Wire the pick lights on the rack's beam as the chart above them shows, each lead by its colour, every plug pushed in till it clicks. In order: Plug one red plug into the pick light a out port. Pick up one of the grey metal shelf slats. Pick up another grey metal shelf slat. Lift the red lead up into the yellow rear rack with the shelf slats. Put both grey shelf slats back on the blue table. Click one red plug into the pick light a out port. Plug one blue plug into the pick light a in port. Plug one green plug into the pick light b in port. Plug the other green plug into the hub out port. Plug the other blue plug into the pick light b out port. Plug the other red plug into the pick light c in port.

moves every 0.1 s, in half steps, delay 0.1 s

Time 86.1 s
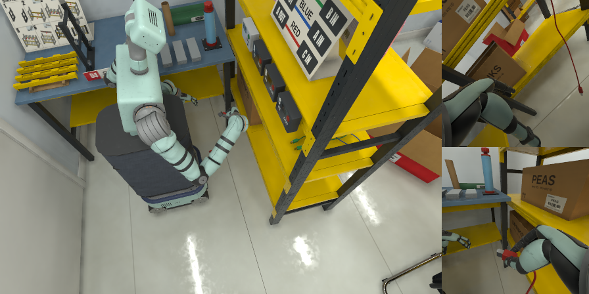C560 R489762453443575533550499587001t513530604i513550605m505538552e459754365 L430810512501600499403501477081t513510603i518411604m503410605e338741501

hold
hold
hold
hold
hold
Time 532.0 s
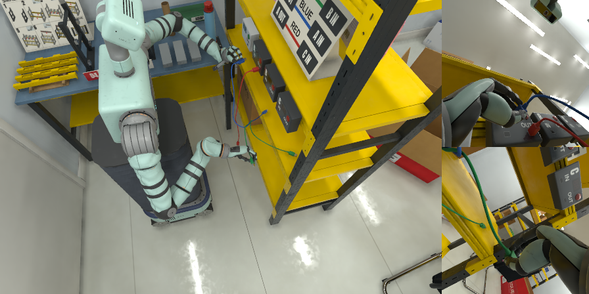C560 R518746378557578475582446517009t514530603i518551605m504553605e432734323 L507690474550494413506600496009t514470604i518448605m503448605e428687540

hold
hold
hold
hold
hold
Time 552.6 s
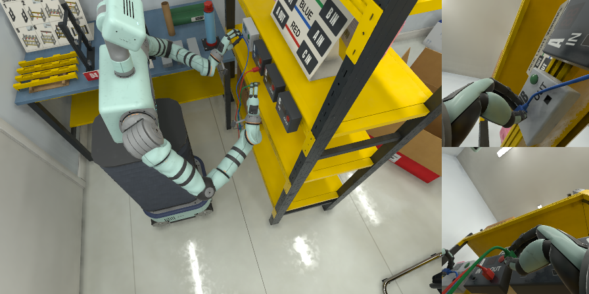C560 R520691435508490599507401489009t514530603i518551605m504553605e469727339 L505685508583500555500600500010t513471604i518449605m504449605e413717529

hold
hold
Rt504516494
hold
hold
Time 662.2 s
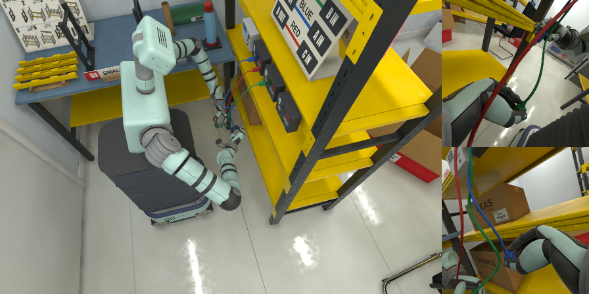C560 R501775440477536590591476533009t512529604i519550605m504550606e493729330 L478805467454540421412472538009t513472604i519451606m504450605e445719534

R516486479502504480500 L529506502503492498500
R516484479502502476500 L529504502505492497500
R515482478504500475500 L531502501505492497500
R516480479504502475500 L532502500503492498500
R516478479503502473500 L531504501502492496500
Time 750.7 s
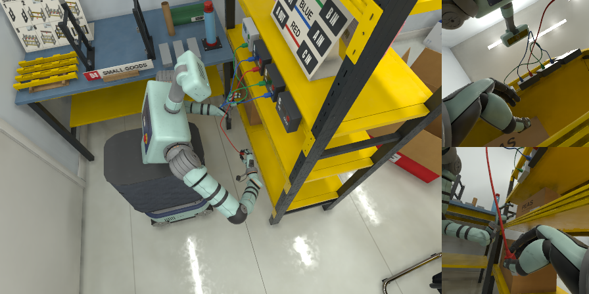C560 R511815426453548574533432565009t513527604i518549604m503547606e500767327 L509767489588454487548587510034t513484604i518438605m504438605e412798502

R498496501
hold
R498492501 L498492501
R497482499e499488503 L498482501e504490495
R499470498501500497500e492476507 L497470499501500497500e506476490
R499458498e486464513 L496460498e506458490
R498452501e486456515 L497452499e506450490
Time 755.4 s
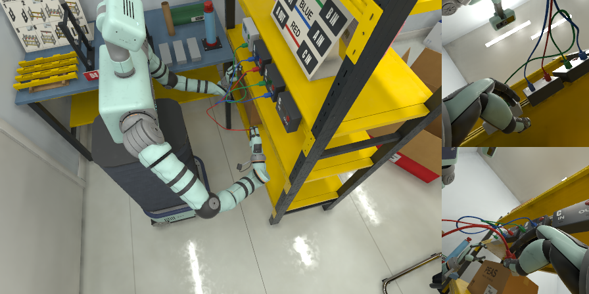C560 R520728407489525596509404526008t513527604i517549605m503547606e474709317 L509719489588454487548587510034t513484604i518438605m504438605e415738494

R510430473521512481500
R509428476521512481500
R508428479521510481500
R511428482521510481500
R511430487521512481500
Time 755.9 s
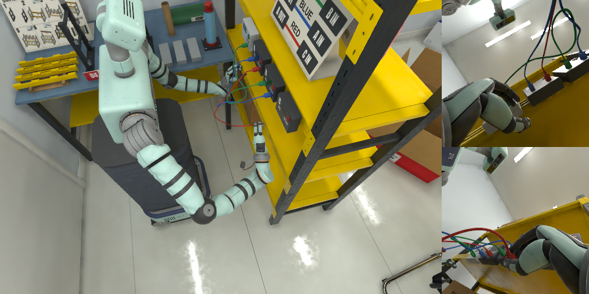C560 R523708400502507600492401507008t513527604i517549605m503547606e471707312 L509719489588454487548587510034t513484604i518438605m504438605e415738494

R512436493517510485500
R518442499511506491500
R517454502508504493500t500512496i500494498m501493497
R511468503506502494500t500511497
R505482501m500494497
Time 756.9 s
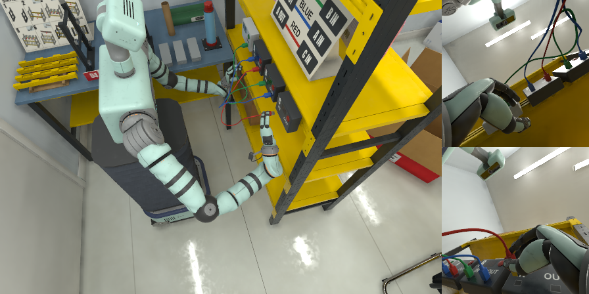C560 R529689398510492599478403494008t513527604i518549605m503547606e474706314 L509719489588454487548587510034t513484604i518438605m504438605e415738494

hold
hold
hold
R498498501
R507498505499494491500
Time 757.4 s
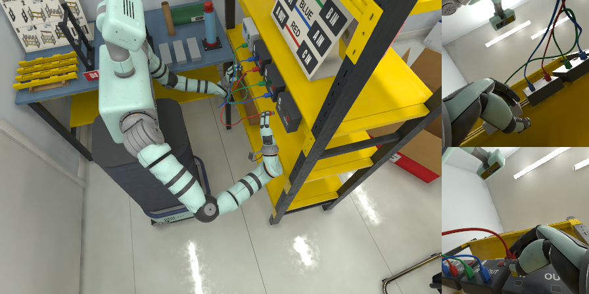C560 R529689398510492599478403494008t513527604i517549605m503547606e474706314 L510719489588454487548587510034t513484604i518438605m504438605e415738494

R517500509500490484500
R512500509498492489500t500513496i500494498m501493497
Rt500514495i500493497
Rt500512496
Ri499494498m500494497
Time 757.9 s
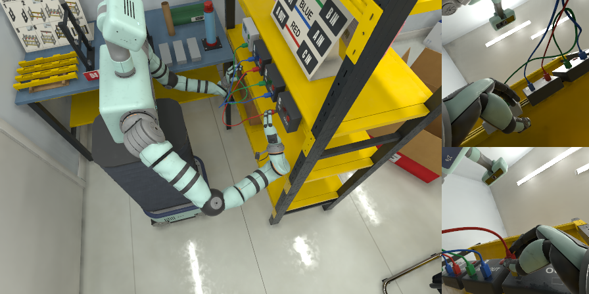C560 R532690400504492600472404493008t513527604i517549604m504547606e479705319 L510719489588454487548587510034t513484604i518438605m504438605e415738494

R497496499i499495498
hold
hold
hold
hold
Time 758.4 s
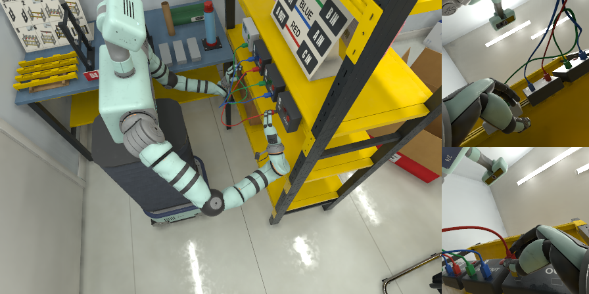C560 R532690399504492600472404493008t513527604i517549604m503547606e479705319 L510719489588454487548587510034t513484604i518438605m504438605e415738494

hold
hold
R501496502499500498500
R506496503498500497500
R504496502498500497500
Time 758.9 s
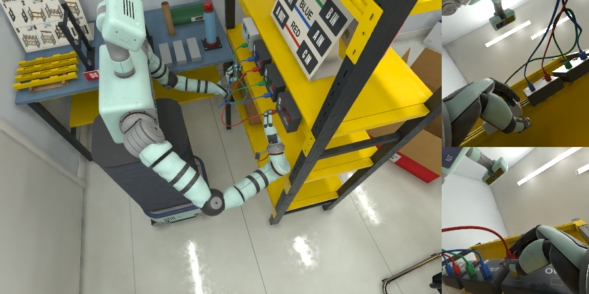C560 R532690399504492600471405493008t513527604i517549604m503547606e479705319 L509719489588454487548587510034t513484604i518438605m504438605e415738494

hold
hold
hold
hold
R497498499502500499500
R497498499503500498500
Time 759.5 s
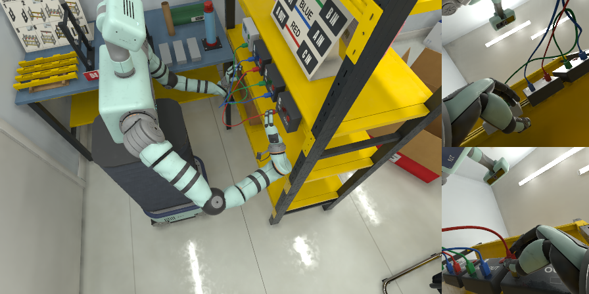C560 R533690400504492600470405494008t513527604i517549604m503547606e480704319 L509719489588454487548587510034t513484604i518438605m504438605e415738494

R500496500
R502496503t499511496
R502496503
R503496501
R504496502
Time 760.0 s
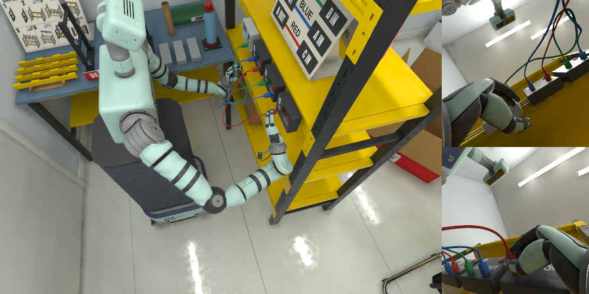C560 R534690400504491600469405493008t513527604i517549604m503547606e480705321 L510719489588454487548587510034t513484604i518438605m504438605e415738494

R502496503
Rt499512497i500494498m501493497
Rt499514495i500492497m501493496
Rt499516495i500491497m500492496
Rt499517494
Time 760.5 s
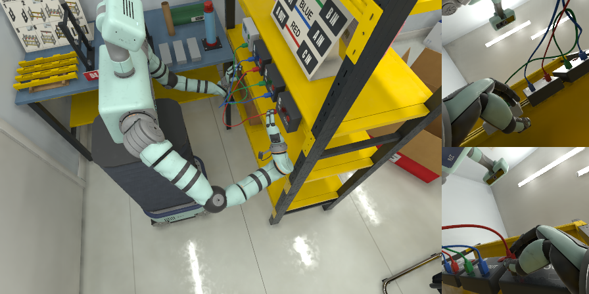C560 R534689400504491600469405493008t514527604i517549604m504547606e481705321 L509719489588454487548587510034t513484604i518438605m504438605e415738494

Rm500492496
R503498501i500491496
R504498500
R505498501
R504498502
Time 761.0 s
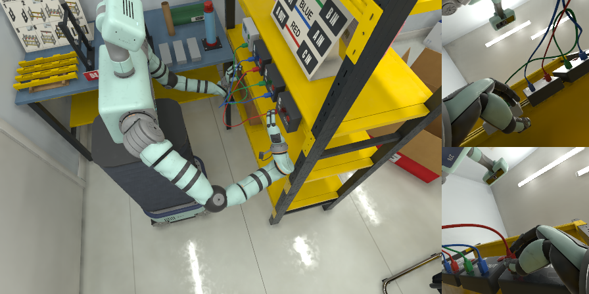C560 R535690400503491600469405493007t514528604i518549604m503547606e481705322 L509719489588454487548587510034t513484604i518438605m504438605e415738494

R503498501
R504498502
R504498502
Rt498515495m501491496
hold
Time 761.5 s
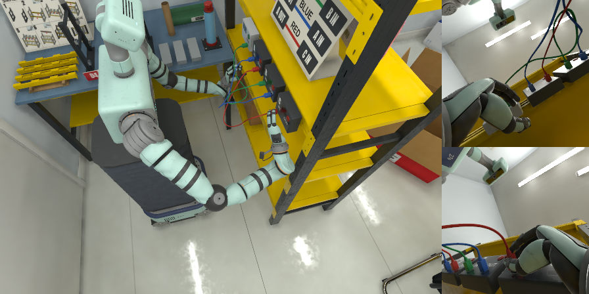C560 R535690400503491600469405493007t514528604i518549604m503547606e482705323 L509719489588454487548587510034t513484604i518438605m504438605e415738494

hold
Rt499524490i499485494m500488494
Rt500529486i498482491m500486492
Rt503531484i498481492m501486493
hold
Rt503532484
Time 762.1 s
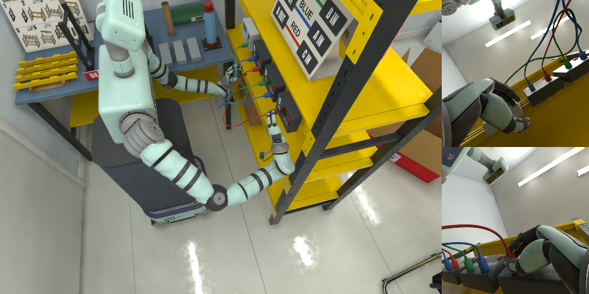C560 R536690400503491600469405493006t515528604i520547604m506547606e482705323 L510719489588454487548587510034t513484604i518438605m504438605e415738494

hold
Ri500481490m499485492
hold
hold
R503498501
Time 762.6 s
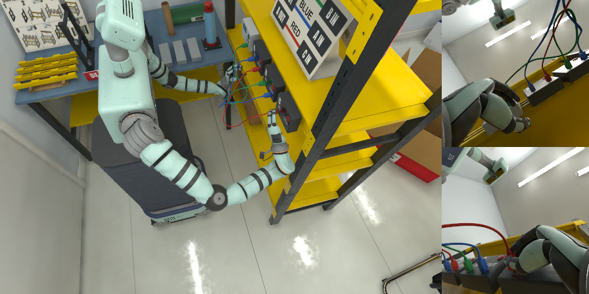C560 R535690400503491600469405493006t515530604i517549605m502547606e482705323 L509719489588454487548587510034t513484604i518438605m504438605e415738494

R505498501
R508498502
R509498504
R509498504
R511500503t501530484
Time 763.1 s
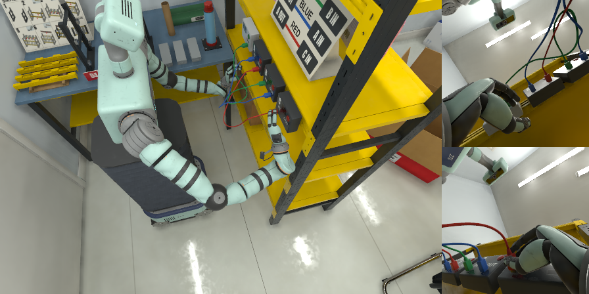C560 R536690400503491600468405492005t515530604i517549605m501547606e482705323 L509718489587453487548587510034t513484604i518438605m504438605e415738494

hold
Rt502530484
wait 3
R511502503
R511504503
R512506505
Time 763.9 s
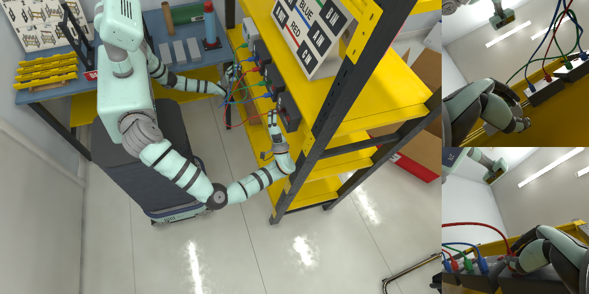C560 R536690400503491600468406492005t515531604i517550605m501547606e483705324 L509718489587453487548587510034t513484604i518438605m504438605e415738494

R514504504
R514504504
hold
R509502504
hold
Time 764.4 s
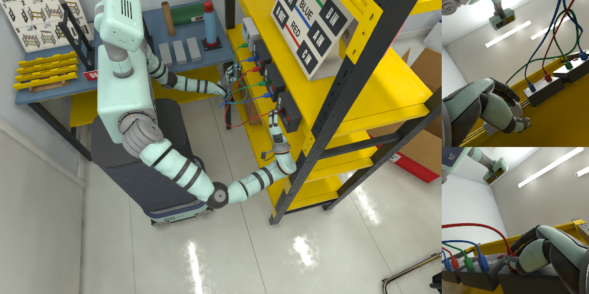C560 R537690400503491600468406492005t514531604i517550605m501548606e483705325 L509718489587453487548587510034t513484604i518438605m504438605e415738494

hold
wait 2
R506500503t503528485i500480491m503485492
R501498502t503527486m503485493
R497496499
R493496500t502526487i500482492m498484492
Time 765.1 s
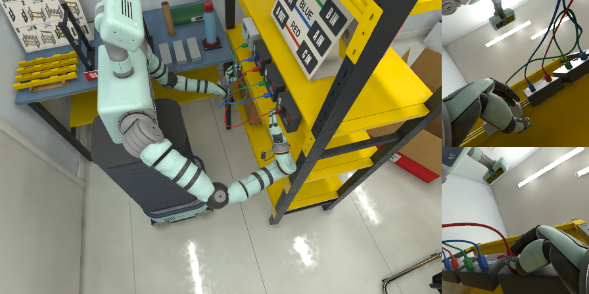C560 R537690400503491600468405492006t515531604i517550605m506549607e483705324 L509719489588454487548587510034t513484604i518438605m504438605e415738494

R488496500
R487496498
hold
Rt506528486i502485493m499486492
hold
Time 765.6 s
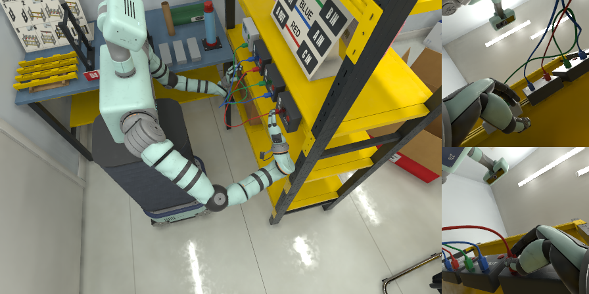C560 R536690400504491600469405493006t512529604i515548604m505548607e481705322 L510719489588454487548587510034t513484604i518438605m504438605e415738494

Rt504528487i502483493m501485493
hold
R495498499
R497498499t505529486i503482492m504485493
R500498500t505528487i503483492m504486493
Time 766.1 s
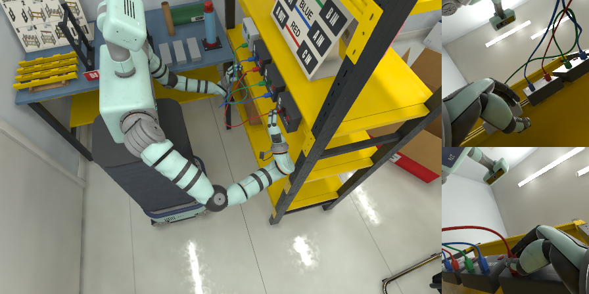C560 R536690400504491600469405493006t511529604i514548604m500547607e481705322 L510719489588454487548587510034t513484604i518438605m504438605e415738494

Rt503517493i503491496m501495496
Rt501499499i502506500m498507498
Rt500489500i501515501m499511498
Rt501487501i501515501m500512499
Rm500510500
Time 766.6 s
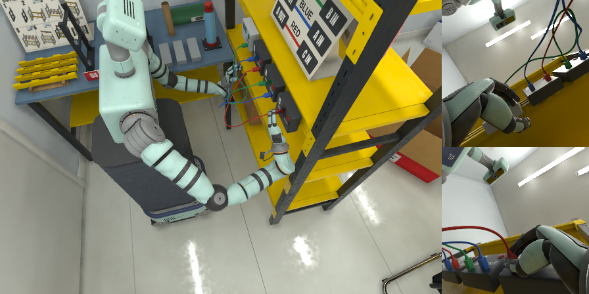C560 R536690400504491600469405493015t512525604i517553605m504553605e482705323 L510719489588454487548587510034t513484604i518438605m504438605e415738494

R498496501t500496500i501503500m499505500
hold
Ri500499500
hold
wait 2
R498498492 L491498501t500501500i500499500m500499500
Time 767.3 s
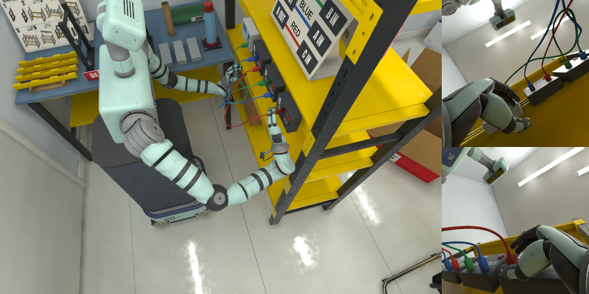C560 R536690400504491600469405493033t513516604i518562605m503562605e482705323 L510719489588454487548587510034t513484604i518438605m504438605e415738494

R497498483 L485500502t500503500i500497500m500497500
R495500471 L477502504t500504500i500496500m500496500
R494502462 L469504506t500502500m500498500
R488502456500502500500 L462506506t500505500i500495500m500495500
R484500453t500497500i500503500m500503500 L457508506t500502500i500498500m500498500
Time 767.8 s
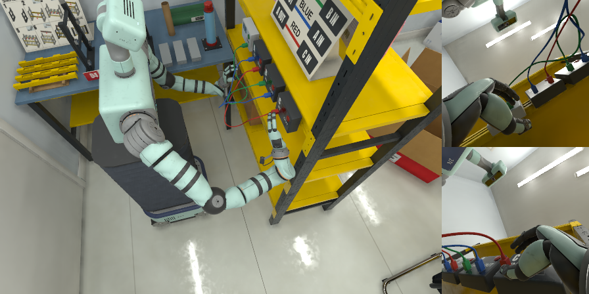C560 R536691394504491600469405493033t513516604i518562605m503562605e480704319 L505720490588454487548587510040t513487604i518434605m504434605e410739494

R480500454500504500500 L456506507t500507500i500493500m500493500
R478502458500508500500 L457506509t500502500i500498500m500498500
R475504457502508499500t500494500i500506500m500506500e471490466 L457506506t500507500i500494500m500494500
R472506456501506497500t500498500i500502500m500502500 L457504506t500502500i500499500m500498500
R468508461499508498500t500493500i500507500m500506500 L457504506t500507500i500493500m500493500
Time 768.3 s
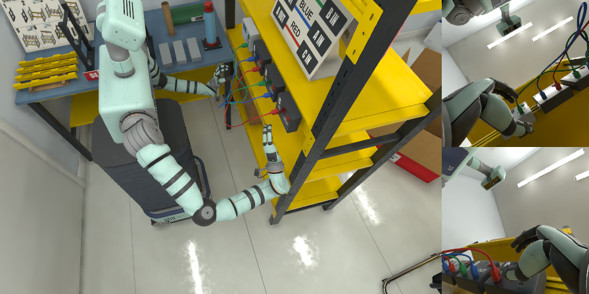C560 R531692381510491599469405495041t513513604i518566605m503566605e472702309 L493722491588454487547587510052t513493605i518428605m504428605e399740495

R463508464500508500500t500498500i500502500m500502500 L456506505t500502500i500498500m500498500
R457504465500506500500t500493500i500507500m501507500 L455504506t500507500i500493500m500493500
R453504467500506500500t500498500i500502500m501502500 L457502506t500503500i500497500m500497500
R455506471502506499500t500493500i500506500m500506500 L462502506t500508500i500493500m500493500
R460506475502506499500t500497500i500502500m500502500 L468502505t500503500i500497500m500497500
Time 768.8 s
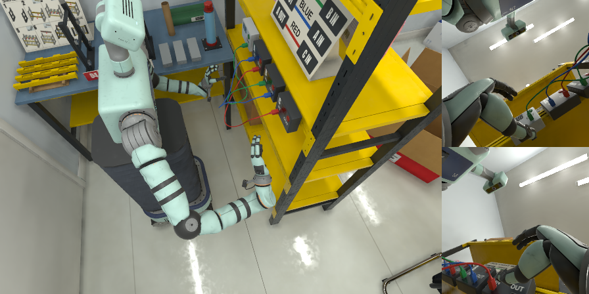C560 R520695370517492598468405498055t512506604i518573606m504573605e460699298 L482724493588454487547587510067t513500605i518421605m504421606e389739496

R468504484500504500500t500493500i500507500m500507500 L476500502t500507499i500493499m500493500
R476500491t500489500i500511500m500511500 L484498500t500506499i500494499m500493500
R485498495t500488499m500513500 L491498501
Ri500507499
hold
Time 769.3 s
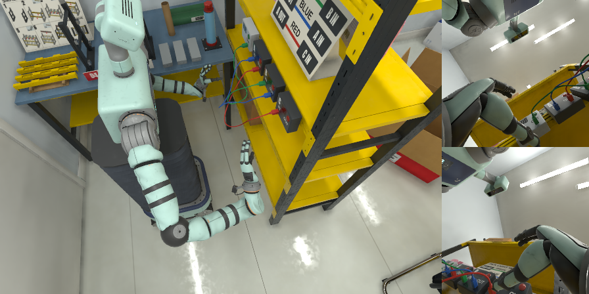C560 R513696365521492597468405499080t512493604i518586605m503586606e452697294 L476725493588454487548587510081t512509604i518411604m504411606e384739496

hold
hold
hold
hold
hold
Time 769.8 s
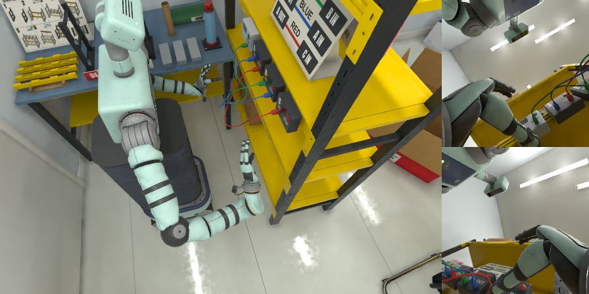C560 R513696365520491598468405498081t512490603i518588605m503589605e452697294 L476725493588454487548587510081t513510603i518411604m503411606e384739496

hold
hold
hold
hold
hold
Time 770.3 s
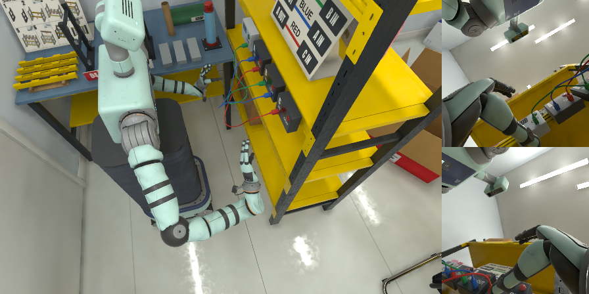C560 R513696365520491598468405498081t512490603i518588605m503589605e453697294 L476725493588454487548587510081t513510603i518411604m503411606e384739496

done
